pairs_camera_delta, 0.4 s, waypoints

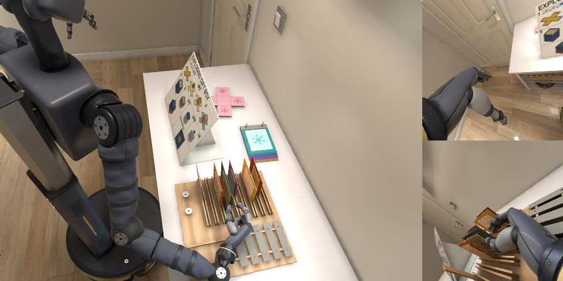R 81 234 979, -22 -77 60, 97 -18 14, 18, tips 15 31 124, 23 63 125, 6 63 125, -10 40 66, -22 39 59. L -541 -460 1176, -6 63 78, -66 56 -50, 96, tips 15 12 123, 21 -106 124, 4 -106 125, -13 -107 122, -28 -104 102. Base. Camera 1002, 6 -63 -78

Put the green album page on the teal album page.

R: position x=-8 y=-29 z=+22 rotation rx=-0.1 ry=+0.0 rz=+0.0 grip=-1 thumb thumb_x=+0 thumb_y=+0 thumb_z=+0 index index_x=+0 index_y=+0 index_z=+0 middle middle_x=+0 middle_y=+0 middle_z=-1 ring ring_x=+0 ring_y=+0 ring_z=+0 little little_x=+0 little_y=+0 little_z=+0 | base forward=+0 left=+0 turn_left=+0.0
